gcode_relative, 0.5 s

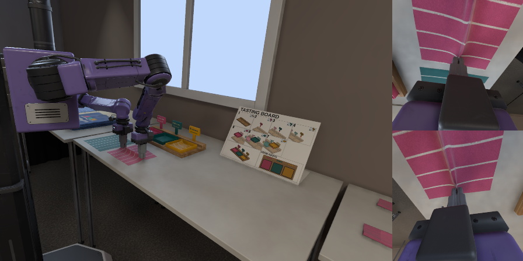R 399 11 25, -1 0 -100, 96 29 -1, 2. L 348 175 25, 0 0 -100, -96 -29 0, 2. Base. Camera 87 -959 473, 51 81 -29, 85 -51 8

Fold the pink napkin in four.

T1 G91 G1 X4.3 Y0.2 Z44.1 A0.0 B-0.5 C0.0 S0.5
T2 G91 G1 X4.7 Y1.0 Z41.6 A0.0 B0.0 C0.0 S1.6
